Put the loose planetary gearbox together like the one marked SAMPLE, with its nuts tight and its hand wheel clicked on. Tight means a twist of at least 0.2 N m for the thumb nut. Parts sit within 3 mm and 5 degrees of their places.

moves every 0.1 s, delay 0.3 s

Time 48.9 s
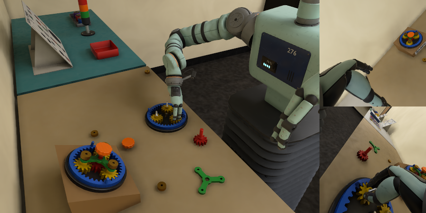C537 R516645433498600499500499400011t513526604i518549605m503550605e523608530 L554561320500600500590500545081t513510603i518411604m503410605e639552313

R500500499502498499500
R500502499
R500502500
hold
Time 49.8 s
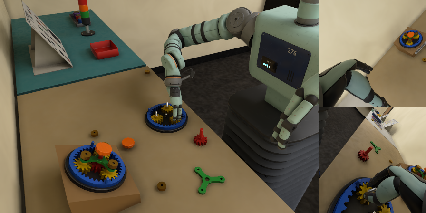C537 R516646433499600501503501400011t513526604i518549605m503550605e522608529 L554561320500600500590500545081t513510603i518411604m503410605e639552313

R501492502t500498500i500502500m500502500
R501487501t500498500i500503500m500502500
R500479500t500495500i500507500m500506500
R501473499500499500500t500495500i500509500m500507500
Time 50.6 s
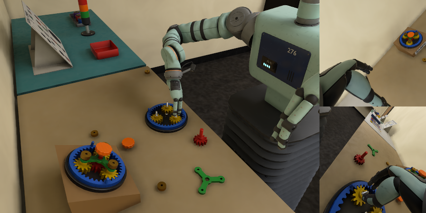C537 R516636432499600501504501400026t513520604i518558605m503558605e518601527 L554561320500600500590500545081t513510603i518411604m503410605e639552313

R534497461499493500500
R531496465500494500500
R523497474500495500500
R515498484499497500500
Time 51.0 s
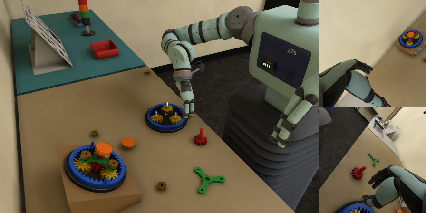C537 R528633418499600501513501401029t513519604i518560605m503560606e512605509 L554561320500600500590500545081t513510603i518411604m503410605e639552313

R508501494
R502504499499499499500
hold
hold
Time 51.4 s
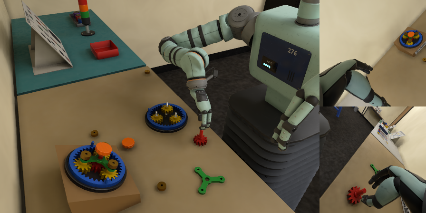C537 R537633408499600501519501402029t513519604i518560605m503560606e511607499 L554561320500600500590500545081t513510603i518411604m503410605e639552313

hold
R500505501
R500510501500501501500
R500511502
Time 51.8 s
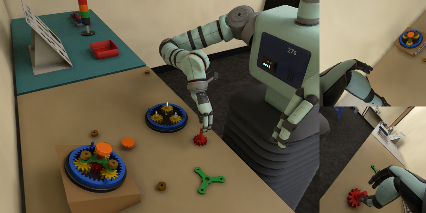C537 R537634407500600500519500402029t513519604i518560605m503560606e511608499 L554561320500600500590500545081t513510603i518411604m503410605e639552313

R500511502t499503500i499498500m500497500e506511502
R500508501t499505500i499496500m500494500
R500505502i500496500
R500503502t500504500i500496500m500494500
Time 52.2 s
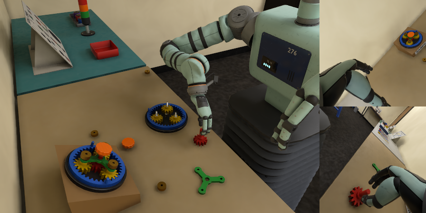C537 R536638408499600501519501402029t513519604i518560605m503560606e512610500 L554561320500600500590500545081t513510603i518411604m503410605e639552313

Rt500504500i500496500m500494500
R501499501i500496500m500494500
Rt500504500i500496500m500494499
Rt500504500i500496500m500494499
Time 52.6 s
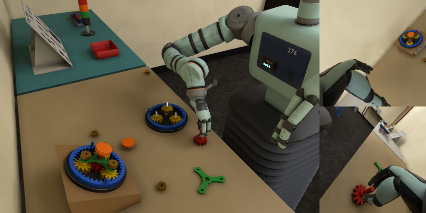C537 R536641408499600501519501402018t513524604i518556605m503553606e514613500 L554561320500600500590500545081t513510603i518411604m503410605e639552313

Rt500504500i500496500m500494500
Rt500501500i500495500m500499500
Rt500499500i500495500m501501500
Rt500503499i500499499m501498499
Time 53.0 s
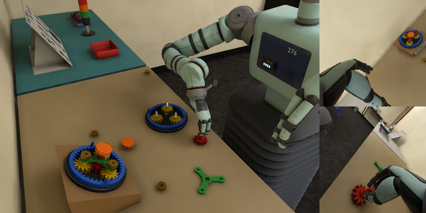C537 R536641408499600501519501402008t513528605i518551605m503546605e514613500 L554561320500600500590500545081t513510603i518411604m503410605e639552313

Rt501509498i500498499m501495499
Rt501512496i500496498m500494498
R500499502t501511497m500495498
Rt500510497i499494498
